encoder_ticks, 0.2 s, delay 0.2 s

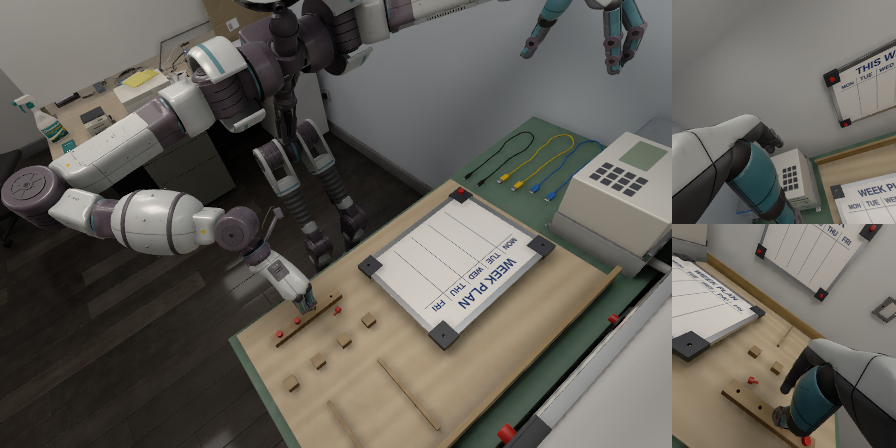R joints 117 87 -111 135 46 -53 58, 543 -348 102, 0 1 -100, 100 10 1, 11, tips 21 36 153, 23 80 155, 9 54 91. L joints 126 49 -66 104 70 -105 62, 720 244 521, 0 0 -100, -97 -26 0, 119, tips 22 14 152, 30 -130 154, 6 -130 154. Torso joints 471. Base. Camera 1022 -424 891, -59 27 -76, 59 79 -18
3384,3036,786,3585,2572,1445,2708,11,21,36,153,23,80,155,9,54,91,3478,2609,1298,3236,2846,851,2751,119,22,14,152,30,-130,154,6,-130,154,471,0,0,2048

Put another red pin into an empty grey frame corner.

3367,3084,803,3555,2588,1452,2685,11,21,37,153,23,80,155,9,54,93,3477,2608,1297,3236,2845,851,2750,119,22,14,152,30,-130,154,6,-130,154,471,0,0,2048
